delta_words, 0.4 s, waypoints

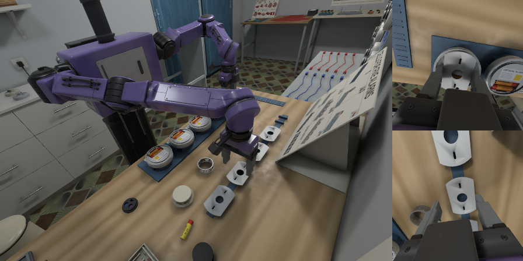R 75 436 358, 0 100 0, 76 0 -65, 70. L 110 422 782, 0 100 0, -67 0 -74, 57. Base. Camera 485, -8 62 78, 99 13 0

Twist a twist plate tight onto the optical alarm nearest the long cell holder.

L down 3 close 9 B500500500
